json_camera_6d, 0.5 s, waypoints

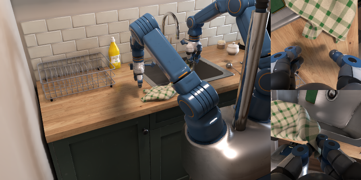R 327 -171 1411, 4 88 48, 79 -33 52, 0, tips 0 -7 117, 18 8 119, -17 8 120. L 21 -53 1364, 5 88 48, 8 48 -88, 62, tips 0 43 116, 15 -42 117, -15 -42 117. Camera 1604, -5 -88 -48
{"right": {"position": [0.327, -0.171, 1.411], "rotation": [-0.618, -0.355, 0.702, 0.785, -0.329, 0.525], "gripper": 0.000, "thumb": [0.000, -0.007, 0.117], "index": [0.018, 0.008, 0.119], "middle": [-0.017, 0.008, 0.120]}, "left": {"position": [0.021, -0.053, 1.364], "rotation": [0.996, -0.080, 0.042, 0.075, 0.476, -0.876], "gripper": 0.062, "thumb": [0.000, 0.043, 0.116], "index": [0.015, -0.042, 0.117], "middle": [-0.015, -0.042, 0.117]}}

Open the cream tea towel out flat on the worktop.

{"right": {"position": [0.327, -0.171, 1.411], "rotation": [-0.617, -0.357, 0.701, 0.785, -0.329, 0.524], "gripper": 0.000, "thumb": [0.000, 0.011, 0.104], "index": [0.015, -0.005, 0.112], "middle": [-0.015, -0.005, 0.112]}, "left": {"position": [0.042, -0.054, 1.372], "rotation": [0.972, -0.152, 0.181, 0.232, 0.455, -0.860], "gripper": 0.062, "thumb": [0.000, 0.043, 0.116], "index": [0.015, -0.042, 0.117], "middle": [-0.015, -0.042, 0.117]}}
